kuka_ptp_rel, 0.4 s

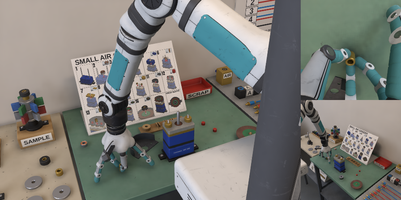R joints -27 54 100 0 26 28, 527 240 23, 0 0 -100, 100 -2 0, 13, tips 0 -14 146, 89 -29 145, 8 12 146, -10 12 146, -97 -32 142. Torso joints 830. Base. Camera -272 417 775, 80 -29 -53, -37 -93 -5

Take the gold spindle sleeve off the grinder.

GRIP(16.9)
SET_thumb({thumb_x 0.0, thumb_y -7.8, thumb_z 3.4})
SET_middle({middle_x 3.4, middle_y 3.5, middle_z 1.8})
SET_ring({ring_x -4.9, ring_y 6.5, ring_z 3.1})
SET_little({little_x 1.8, little_y 0.3, little_z 1.3})
